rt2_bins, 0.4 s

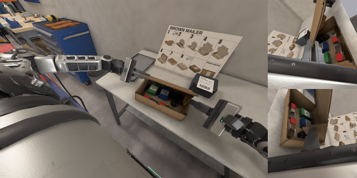R 418 -31 970, 40 86 -33, 57 5 82, 0. L 415 193 1002, 35 -91 -21, -57 -4 -82, 7. Base. Head 36 48. Camera 103 46 1286, 54 39 -74, 59 -81 0

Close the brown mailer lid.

0 121 111 138 125 128 128 255 128 128 128 128 128 128 254 128 128 128 128 128
